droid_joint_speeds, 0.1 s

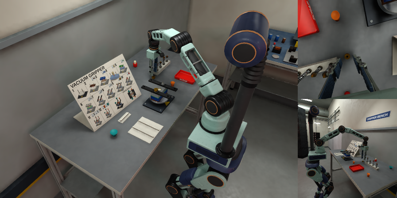R joints 20 52 -16 62 14 67 -35, 592 -299 915, 0 0 -100, 0 100 0, 44. Torso joints 330. Base. Camera -143 887 1857, 41 -63 -65, -84 -55 0

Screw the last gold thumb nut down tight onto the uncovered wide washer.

[0.00, 0.01, 0.00, 0.01, 0.01, -0.02, -0.01, 0.68, -0.002, 0.000, 0.000, 0.00]
